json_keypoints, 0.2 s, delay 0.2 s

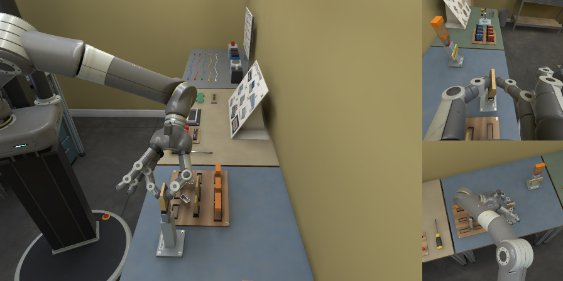R 518 477 242, 71 -39 -58, -45 -89 6, 6, tips 0 -16 175, 30 102 174, 0 14 177, -30 94 176. Base. Camera 974 432 721, -76 29 -59, 36 93 0
{"arm": {"points": [433.2, 524.4, 312.4, 524.2, 488.7, 241.4, 512.5, 465.4, 243.0], "thumb": [0.0, -15.7, 174.6], "index": [30.3, 102.4, 173.7], "middle": [0.0, 13.7, 177.3], "ring": [-30.3, 94.0, 175.9]}, "base": [0.0, 0.0, 0.000]}

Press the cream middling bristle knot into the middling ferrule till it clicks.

{"arm": {"points": [432.8, 524.5, 302.2, 522.4, 486.2, 231.5, 513.5, 468.3, 232.7], "thumb": [0.0, 9.0, 161.6], "index": [30.3, 107.6, 170.2], "middle": [0.0, -24.7, 153.9], "ring": [-30.3, 94.1, 175.8]}}
